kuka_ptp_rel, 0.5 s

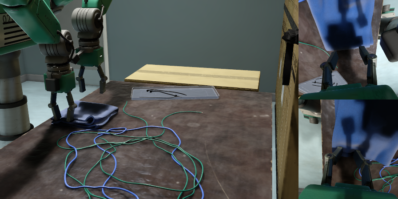R joints 114 26 48 132 -94 -53 11, 328 -160 28, 0 0 -100, 100 -3 0, 30. L joints 118 -3 58 107 -67 -52 7, 364 -35 78, 0 0 -100, -100 -6 0, 56. Torso joints 362. Base. Camera 858 -977 396, -29 90 -32, 95 30 -2

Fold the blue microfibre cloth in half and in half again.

R: PTP_REL {A1 5.07, A2 2.01, A3 1.81, A4 1.04, A5 6.83, A6 -1.55, A7 -4.29}
R: GRIP(30.3)
